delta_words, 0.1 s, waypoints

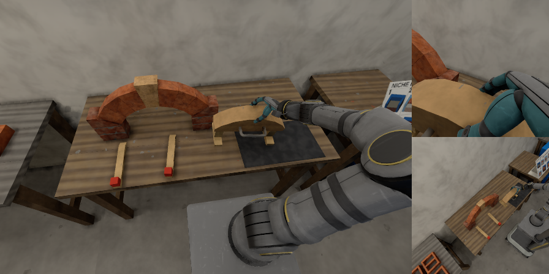R 189 527 483, -55 83 9, -6 -15 99, 62, tips 12 4 105, 16 78 106, 3 78 105. Base. Head -8 55. Camera 772, 0 82 57, 100 0 0

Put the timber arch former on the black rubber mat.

R right 116 down 10 away 19 tipnear 5 cw 4 tipright 5 close 15t504536493i500477499m501486499 B500500500 E503500
